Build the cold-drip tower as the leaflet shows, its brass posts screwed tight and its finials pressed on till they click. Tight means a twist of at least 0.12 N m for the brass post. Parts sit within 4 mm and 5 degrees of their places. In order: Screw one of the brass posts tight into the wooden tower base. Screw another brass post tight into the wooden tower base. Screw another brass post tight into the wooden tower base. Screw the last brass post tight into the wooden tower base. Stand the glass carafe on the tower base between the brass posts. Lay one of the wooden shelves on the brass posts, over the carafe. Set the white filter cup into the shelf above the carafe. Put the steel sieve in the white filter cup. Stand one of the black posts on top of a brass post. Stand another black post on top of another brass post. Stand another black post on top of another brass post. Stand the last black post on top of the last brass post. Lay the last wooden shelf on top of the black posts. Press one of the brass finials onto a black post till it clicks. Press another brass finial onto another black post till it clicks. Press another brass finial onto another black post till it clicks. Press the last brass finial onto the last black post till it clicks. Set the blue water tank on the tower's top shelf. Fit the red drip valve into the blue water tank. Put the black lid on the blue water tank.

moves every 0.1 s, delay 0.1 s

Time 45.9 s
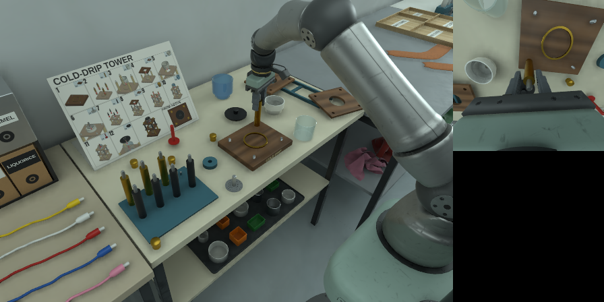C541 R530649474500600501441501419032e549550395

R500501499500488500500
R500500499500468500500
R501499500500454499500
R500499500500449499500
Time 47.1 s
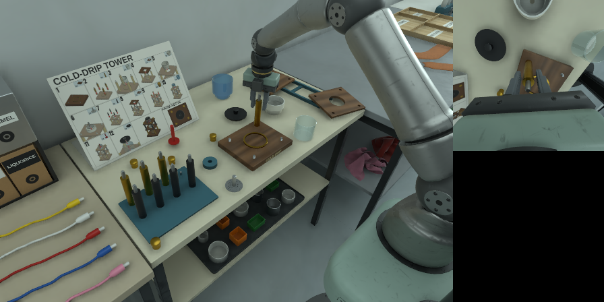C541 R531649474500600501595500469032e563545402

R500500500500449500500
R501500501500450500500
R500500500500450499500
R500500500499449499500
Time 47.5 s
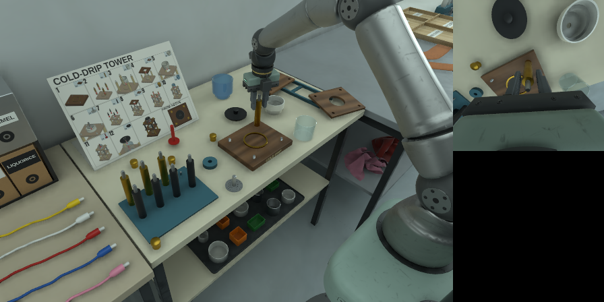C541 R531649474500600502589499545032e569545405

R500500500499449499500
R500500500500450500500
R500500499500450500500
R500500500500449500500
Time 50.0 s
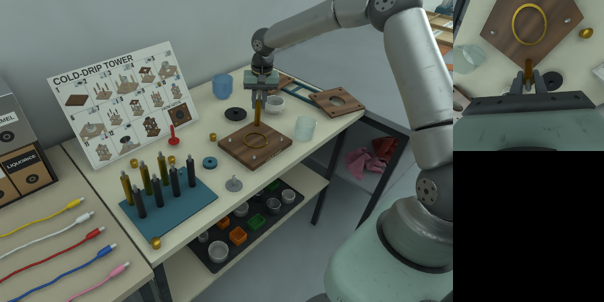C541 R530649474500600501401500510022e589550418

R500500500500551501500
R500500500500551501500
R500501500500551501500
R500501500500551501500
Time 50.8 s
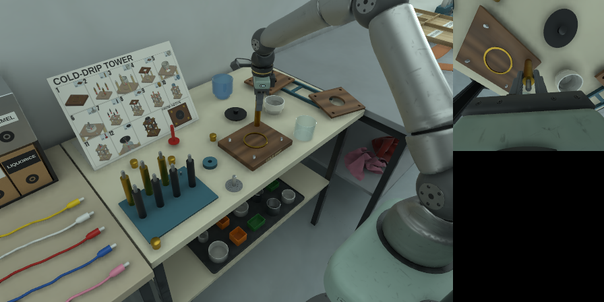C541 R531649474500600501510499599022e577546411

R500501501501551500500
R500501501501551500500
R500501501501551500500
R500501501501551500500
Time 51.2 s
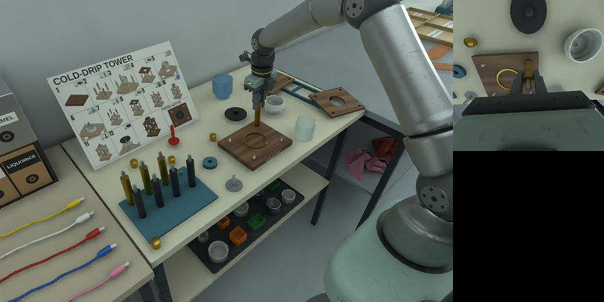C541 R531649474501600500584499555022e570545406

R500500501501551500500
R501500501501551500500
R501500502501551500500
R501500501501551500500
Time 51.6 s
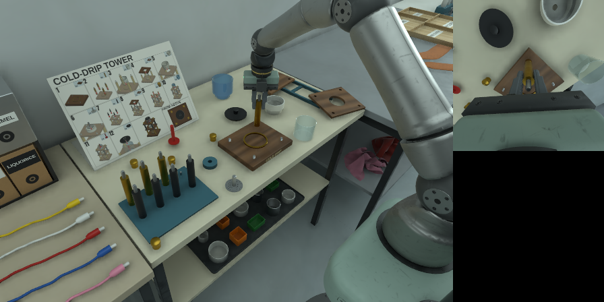C541 R531649473500600500599500489022e565545404

R501500501501552500500
R501500501501551500500
R501500501501551500500
R501500501501551500500
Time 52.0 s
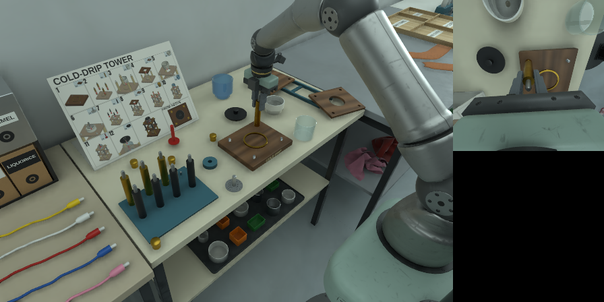C541 R530649473500600500562500422022e559546400

R501500501501551500500
R501500501501551500500
R501500501501545500500
R501500501501536500500
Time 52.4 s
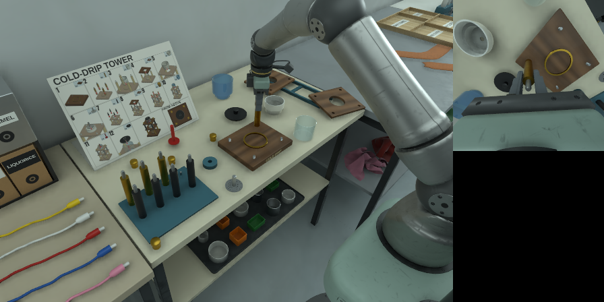C541 R530650473500600500489500401022e553549397

R500500501501528500500
R499500501501522500500
R499500501501515500500
R499500501501507500500
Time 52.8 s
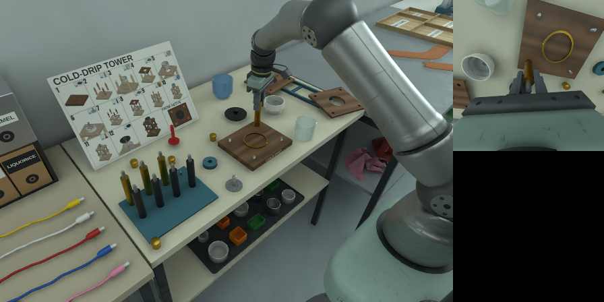C541 R530649474500600500446500416022e550550395

hold
hold
R500500501501500500515
hold
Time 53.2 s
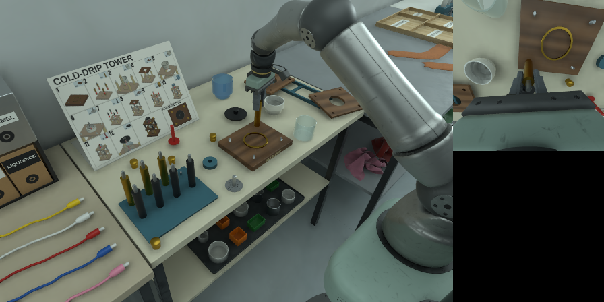C541 R530649474500600500441500419021e549550395

hold
hold
R500501499500489500500
R500501499500470500500
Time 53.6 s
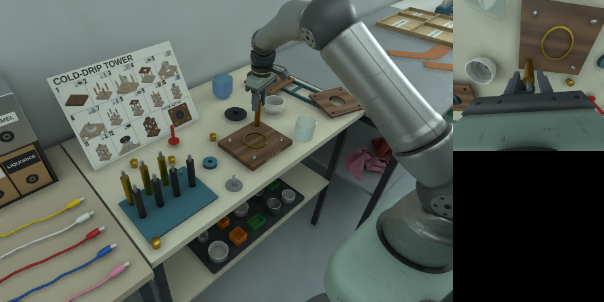C541 R530649474500600501443501418036e549550395

R500500500500457499500
R500499500500453499500
R500500500500453500500
R500500500499453500500
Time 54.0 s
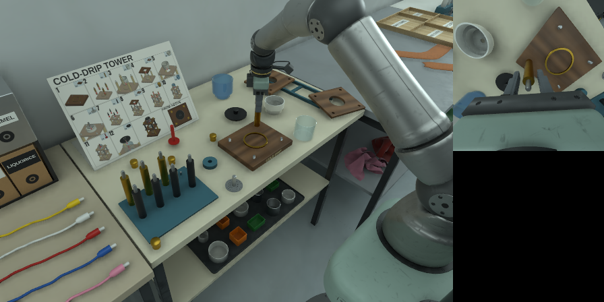C541 R530650474500600501504501400036e553548397

R500500501499454499500
R500500501500454499500
R500500500500453500500
R500500499500453500500
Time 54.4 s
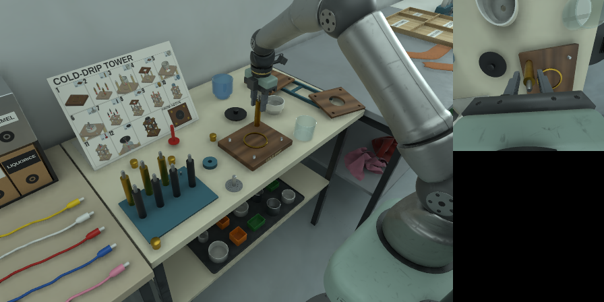C541 R530650474501600501569500427036e559547400

R500500500500454500500
R500500500500453500500
R500500500500453499500
R500500500500453499500
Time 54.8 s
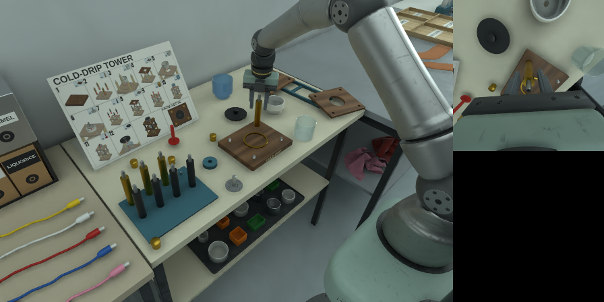C541 R531650474500600501600500491036e565545403

R499500500499464500500
R500500500500484500500
R500500499500496500500
hold
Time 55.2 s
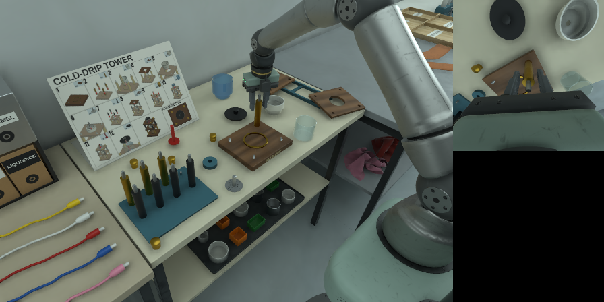C541 R531650474500600501595499532036e568545405

hold
R500488500
R499474500
R498465497
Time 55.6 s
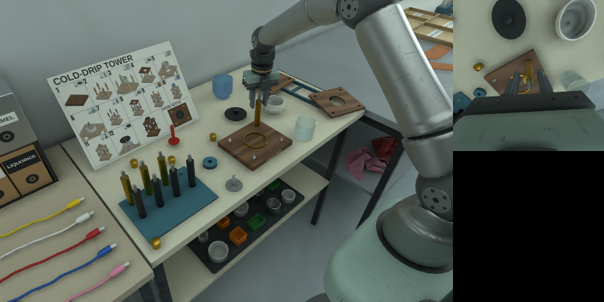C541 R531644474500600501595500533036e569543404

R494465493500498500500
R481472482500493500500
R468482471500489499506
R462490465500487499500
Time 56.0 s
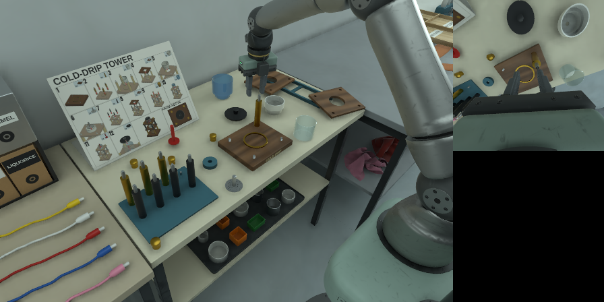C541 R525632468500600501592500539036e570538399

R461494465499486500500
R460496465499486500500
R460497464500486500500
R461497463500486500500
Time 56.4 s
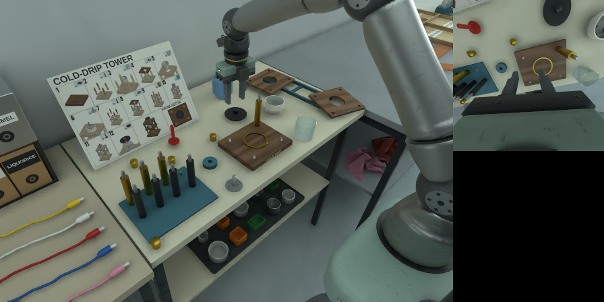C541 R507630452500600501582499558042e565536392

R462497463500486500500
R462499464500486500500
R462500463499487500500
R462499463499487500500
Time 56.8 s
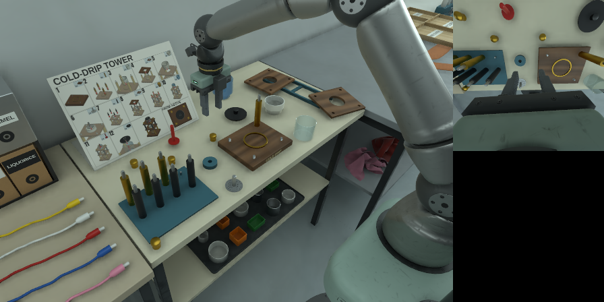C541 R490629436500600501567499574042e558536386

R462497464500486500500
R462497464500486500500
R462499465500486500500
R461503466500486500500
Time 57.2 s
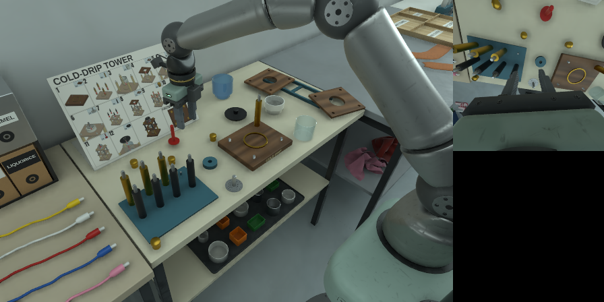C541 R473628420501600501550499587042e550539382

R461508466500487501500
R470515473499490501500
R481520482500493500500
R492518491
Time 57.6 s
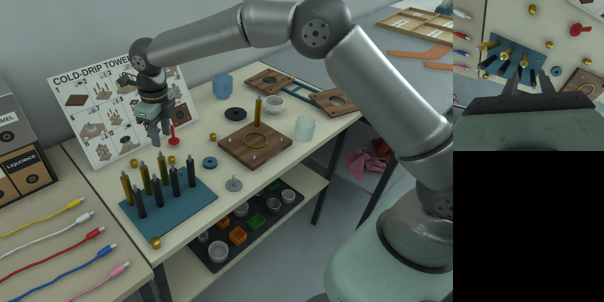C541 R459633407500600500534500594042e541547378

R499512496
R502506500
hold
hold
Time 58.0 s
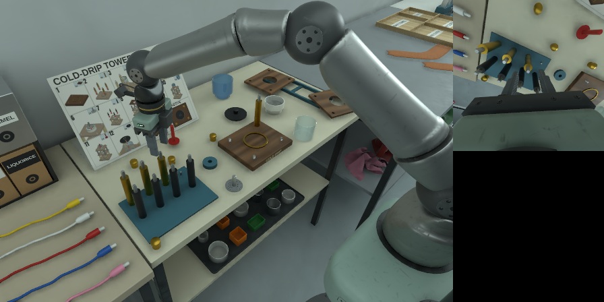C541 R458637405500600501533499595042e539549378

hold
R499512500499499500500
R499525499
R499529500
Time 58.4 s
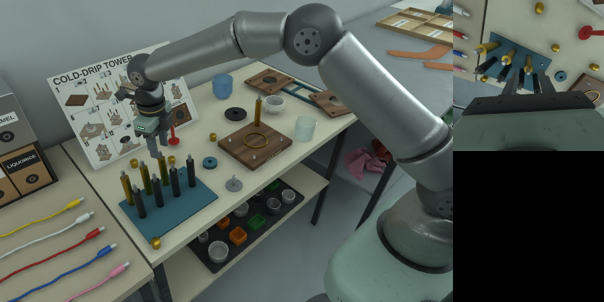C541 R458641405500600500532500595042e538550378

R499526500500500501500
R499520500
R500512500
R500506500
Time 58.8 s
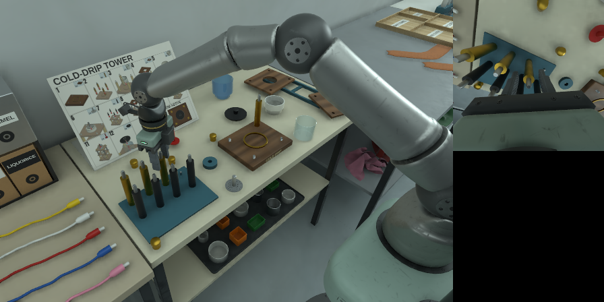C541 R457651405500600500532500595042e535554380

R500504501
hold
hold
R500499500500500500468
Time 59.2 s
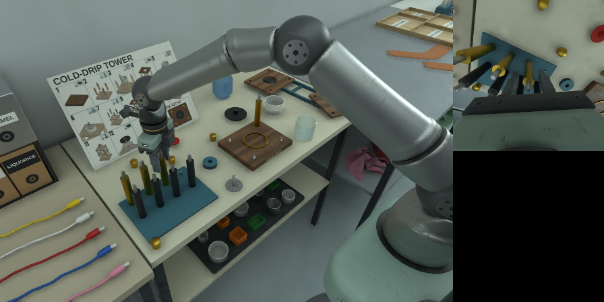C541 R457653405500600500532500595042e535555380

hold
hold
hold
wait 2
R500491501
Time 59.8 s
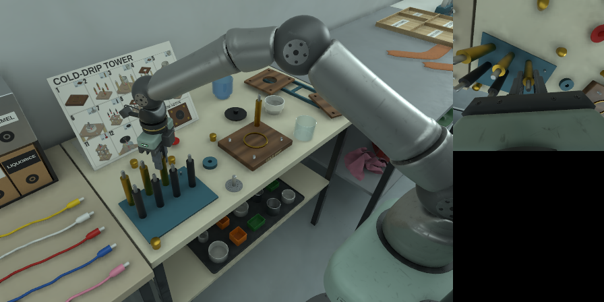C541 R457653405500600500532500595021e535555380

R502481503
R510474509500503500500
R519473516500506500500e519482506
R529479524500508500500
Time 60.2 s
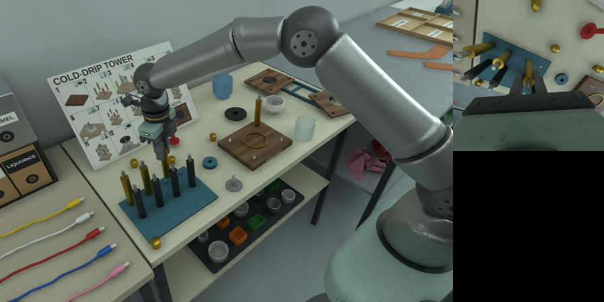C541 R461643409499600500536500593021e540549381

R535488530500510500500
R536492533500511499500
R534493534500511499500
R534495534500511500500
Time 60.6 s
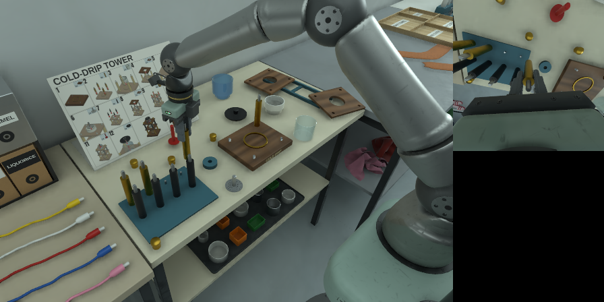C541 R475638421500600500549500587021e548544384

R535496534500511500500
R536495534500511500500
R537495534500512500500
R536499533500511499500
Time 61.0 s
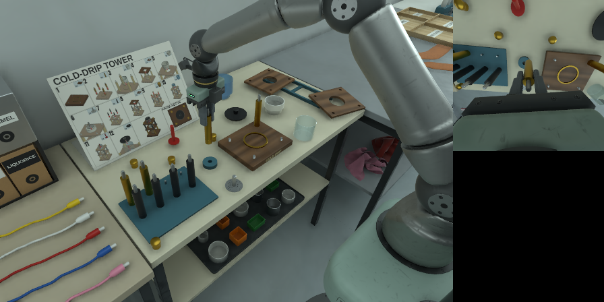C541 R491637437499600500563500578021e556539388

R533503532500510499500
R527510526500508500500
R519515518500506500500
R510515509500504500500
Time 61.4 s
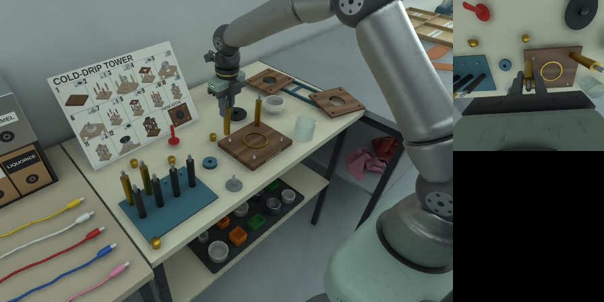C541 R504639449500600500573500568021e562539393

R503511504
R501506501
R500503501
hold
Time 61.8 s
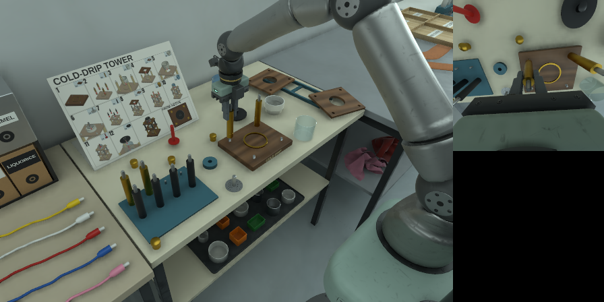C541 R506644451500600500575500566021e562541395

R500500500
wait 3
R500502500
R500504500501500501500
R500506500
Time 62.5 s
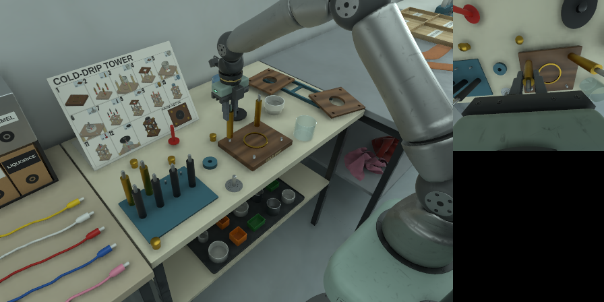C541 R506644451500600500575500566021e561541395

R500505500
R500506500
R500505500
R500505500
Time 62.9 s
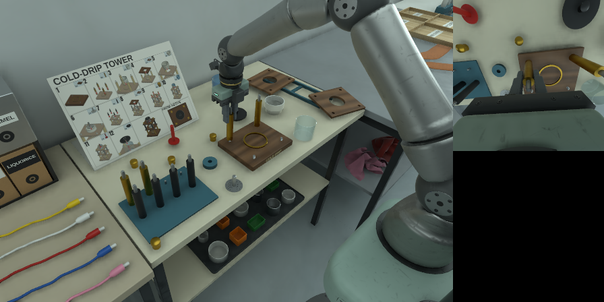C541 R506647451499600501575500566021e561541396

R500505500
R500505500
R501506500
R500500500
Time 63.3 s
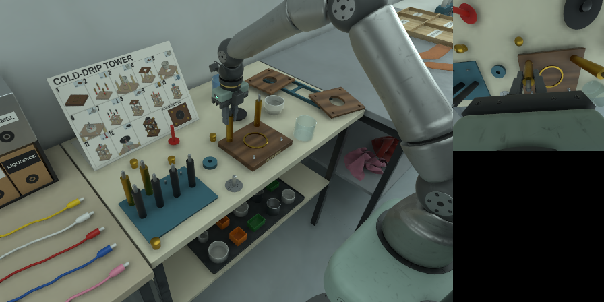C541 R506648451499600501575500566021e561542396

R501500500
hold
hold
hold
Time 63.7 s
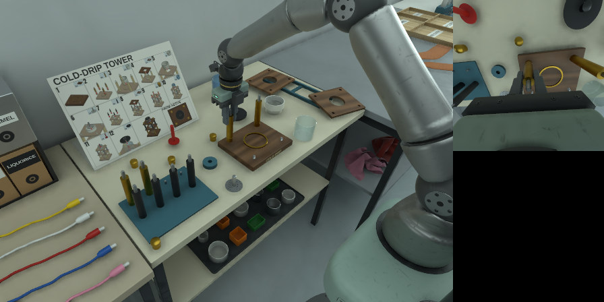C541 R506648451499600501575500566021e561542396

hold
R501500500500521500505
R501500500499541500500
R501500500499548500500
R501501500499549500500
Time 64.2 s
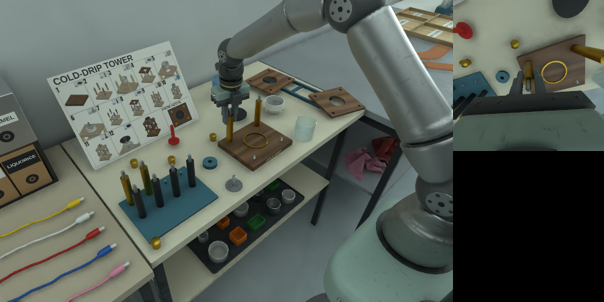C541 R506648451499600501592500540021e559542394

R500501499499549501500
R500501499499549501500
R500501500499548501500
R500501500500548501500
